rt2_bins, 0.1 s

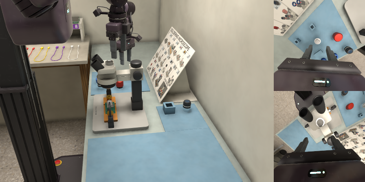R 313 -25 306, 0 0 -100, 46 89 0, 80. L 364 325 119, -1 0 -100, -70 -71 0, 48. Base. Camera 269 -968 655, 10 86 -49, 99 -12 -1

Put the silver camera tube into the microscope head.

0 134 124 128 128 128 114 70 128 129 125 128 128 128 144 128 128 128
